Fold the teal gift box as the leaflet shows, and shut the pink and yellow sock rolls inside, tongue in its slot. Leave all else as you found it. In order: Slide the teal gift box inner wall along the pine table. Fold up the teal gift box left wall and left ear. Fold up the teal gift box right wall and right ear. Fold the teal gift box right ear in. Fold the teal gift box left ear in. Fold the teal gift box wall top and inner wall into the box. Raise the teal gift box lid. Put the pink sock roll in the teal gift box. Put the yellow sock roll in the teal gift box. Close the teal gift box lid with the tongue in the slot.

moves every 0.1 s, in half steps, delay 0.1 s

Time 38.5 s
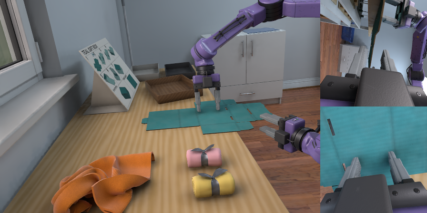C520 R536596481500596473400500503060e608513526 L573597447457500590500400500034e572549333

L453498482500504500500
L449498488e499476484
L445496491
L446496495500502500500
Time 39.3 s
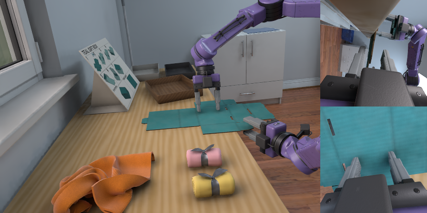C520 R536596481500596473400500503060e608513526 L559596443460499592500400500034e572542329

hold
hold
L498500501
hold
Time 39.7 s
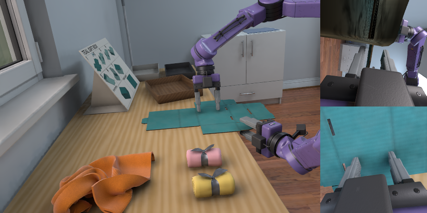C520 R535596481500596473400500503060e608513526 L557596443460500592500400500034e571541329

hold
L498498501
L498494499
L498488499
L498484499
L499484502490500501500
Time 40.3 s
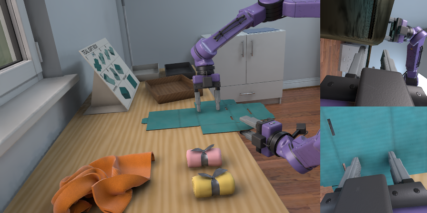C520 R535596481500596473400500503060e608513526 L557595442460500592500400500034e571540328

L497484505480500502500
L498486507471502500500
L498484509469506501500
L498486509468512499500
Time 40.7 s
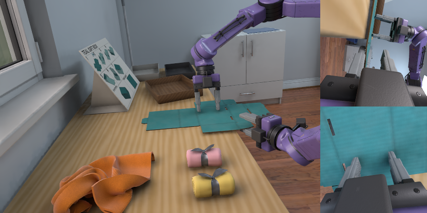C520 R535596481500596473400500503060e608513526 L556593443460507591500400508035e572537326

L500486508470516498500
L498488509472520496500
L498490509474522495500
L496490509475524493500
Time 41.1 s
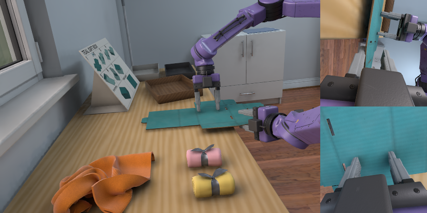C520 R535596481499596474400500503060e608513526 L557591444469525591500404527035e572529324

L495492510477524492500
L495492510477524492500
L495494512476524490500
L495492512476524490500
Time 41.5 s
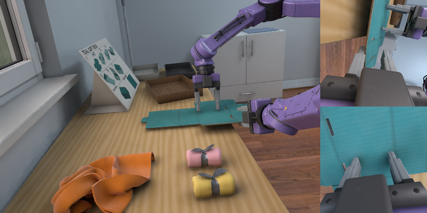C520 R535596481499596474400500503060e608513526 L556590445481537591500407538035e571525324

L493492512476524490500
L494492514476522490500
L494494516474518491500
L493496519471514492500
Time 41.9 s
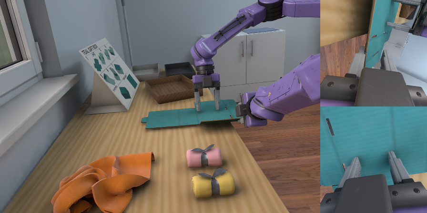C520 R535596481499596474400500503060e608513526 L556588447495549587501413549035e567515329

L493496521467508495500
R502510499 L493498519464504498500
L492498517463502502500
L492498517463500502500
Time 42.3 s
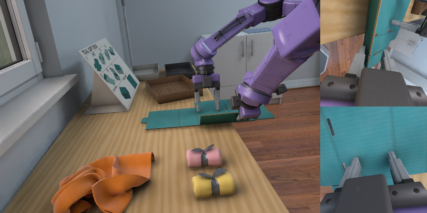C520 R535596481499596474400500503060e608513526 L556588450503565576501424565035e561495346

L492496517466498504500
L494496516466498504500
L495496518466498504500
L495500520466500504500
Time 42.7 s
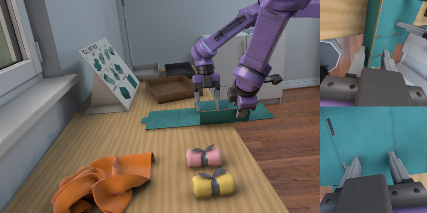C520 R535596481499596474400500503060e608513526 L556587451503579562502438579035e564479365

L496502522466500504500
L496504522466500504500
L495504520466500504500
L495506520466500504500
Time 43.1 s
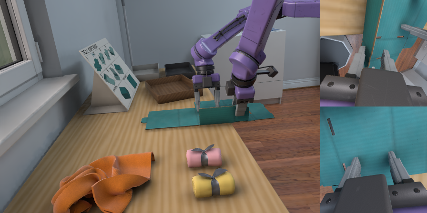C520 R535596481499596474400500503060e608513526 L556587454502588547502453588035e569473378

L495506520466500504500
L495508520468500503500
L497506518471500502500
L498506515478500502500
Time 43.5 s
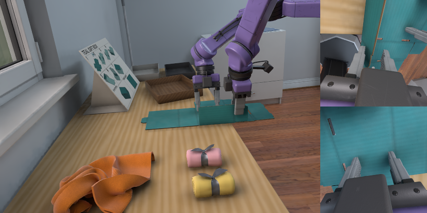C520 R535596481499596474400500503060e608513526 L556589456502596529503471596035e575470392

L497506511484500502500
L498504509490500503500
L498502507
hold
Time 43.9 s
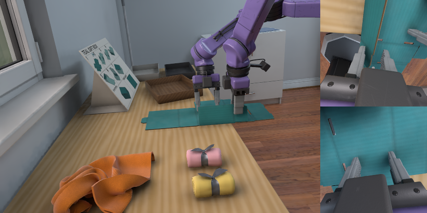C520 R535596481499596474400500503060e608513526 L556589458501598518503482598035e579470400

hold
hold
L497500503
L496500501
L497500497
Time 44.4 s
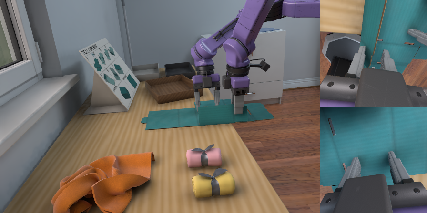C520 R535596481499596474400500503060e608513526 L556589458501598517503483598035e579470401

L496500493
L497498490
L497500488
L496500487
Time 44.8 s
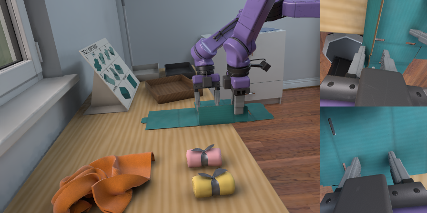C520 R535596481499596474400500503060e608513526 L556589456501598518503482598035e579469400

L498502484
L498504484
L498504486
L499504488
